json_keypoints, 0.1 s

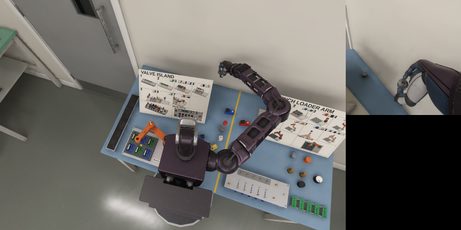R 616 -88 1045, -2 37 -93, 97 24 7, 12, tips 15 21 91, 15 55 92, 5 38 54, -8 36 48, -18 35 44. Base. Camera -147 -28 2076, 39 12 -91, 23 -97 -3
{"arm": {"points": [619.2, -133.2, 1156.0, 600.7, -92.3, 1043.5, 632.1, -84.5, 1045.8], "thumb": [14.7, 21.2, 91.0], "index": [14.5, 54.7, 92.3], "middle": [5.2, 37.6, 54.2], "ring": [-8.5, 35.8, 48.2], "little": [-18.4, 35.0, 43.7]}, "base": [0.0, 0.0, 0.000]}

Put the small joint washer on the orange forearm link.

{"arm": {"points": [618.7, -133.2, 1199.9, 601.7, -91.9, 1087.6, 629.6, -84.9, 1089.7], "thumb": [14.0, 22.3, 90.0], "index": [15.4, 50.7, 90.4], "middle": [5.2, 36.9, 56.7], "ring": [-8.5, 34.7, 50.2], "little": [-17.8, 34.5, 44.7]}, "base": [-0.1, 0.1, 0.000]}
